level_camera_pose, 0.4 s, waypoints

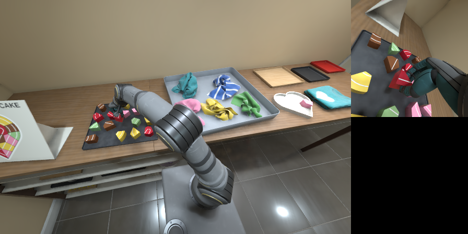R -303 492 399, -1 100 1, -91 -1 42, 20, tips 13 22 104, 18 56 106, 3 53 105. Base. Head -10 52. Camera 596, 0 79 62, 100 0 0
R424623350499600501409499542020t500500500i500500500m500500500 B500500500 E500500

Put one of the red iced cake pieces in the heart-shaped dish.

R424607350499600501409499542005t501505499i500496499
